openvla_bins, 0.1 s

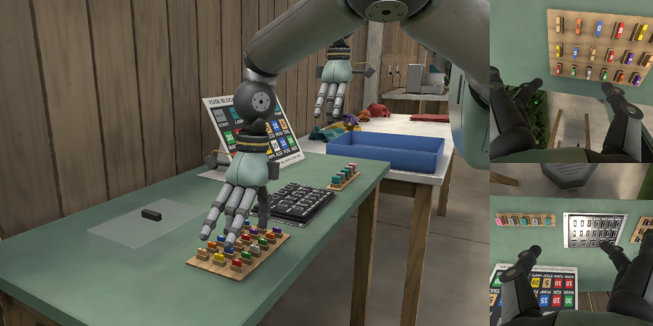R 244 -128 1013, -1 98 22, -43 19 -88, 96, tips 0 -59 146, 23 102 129, 0 54 147, -23 102 129. L 5 122 694, -5 99 16, 52 -11 85, 96, tips 0 59 146, 23 -103 129, 0 -54 147, -23 -99 132. Base. Camera 373, -1 -97 -26

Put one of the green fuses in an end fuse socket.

133 138 144 127 130 131 164 128 129 129 128 128 128 128 125 129 128 128 128 128 129 128 128 128 128 164 128 127 127 128 128 128 128 131 128 128 128 128 128 128 128
